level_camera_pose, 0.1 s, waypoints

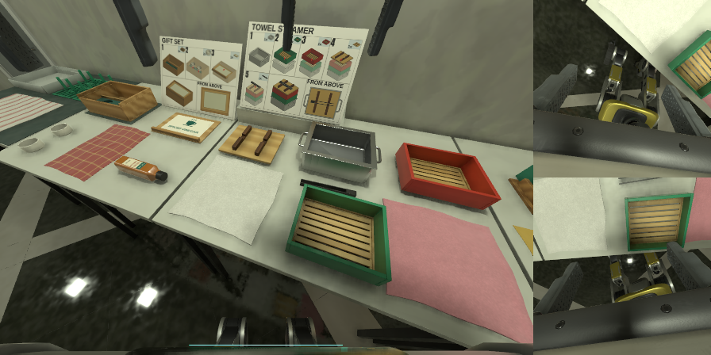R 84 57 288, 0 100 0, 98 0 -20, 101. L -177 49 205, 0 100 0, 99 0 13, 101. Base. Head 0 49. Camera 450, 0 75 66, 100 0 0
R521514322500600500598500480101 L456512301500600500599500513101 B500500500 E500500

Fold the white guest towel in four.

R518529327500600500586500449092 L456528315500600500594500534091 B501500500 E502498
